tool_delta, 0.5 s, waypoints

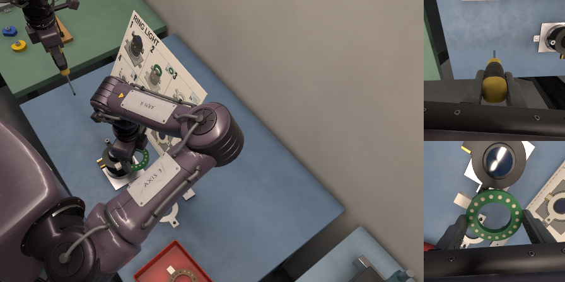R -185 917 519, 1 100 -1, 31 1 95, 80. L -401 757 742, 0 100 0, 49 0 -87, 28. Base. Camera 1937, 3 85 53, 100 -4 0

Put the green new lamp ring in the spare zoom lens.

R574514512500501494494 L500500500500500500472 B500500500
